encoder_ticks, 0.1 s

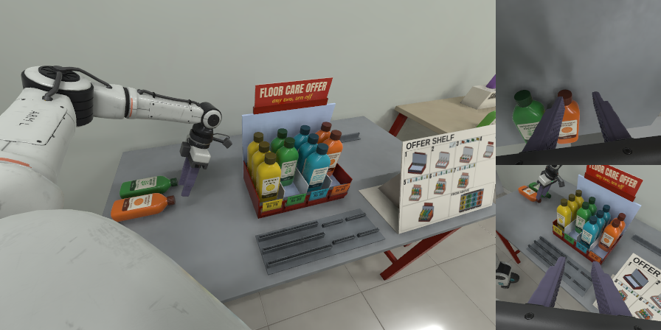R joints 105 45 -88 63 136 -83 -60, 573 -176 415, 8 74 -67, 99 -10 0, 44. L joints 98 61 -123 83 97 -93 -12, 364 478 99, -44 16 -88, -49 -86 9, 48. Torso joints 395. Base. Head 36 42. Camera 138 49 591, 60 44 -67, 59 -81 0
3245,2554,1051,2770,3599,1100,1362,44,3166,2745,647,2992,3152,990,1911,48,395,0,0,2048,2458,2526

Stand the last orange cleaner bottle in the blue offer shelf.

3245,2554,1051,2770,3599,1099,1362,44,3131,2716,641,2910,3153,965,1780,48,395,0,0,2048,2457,2526
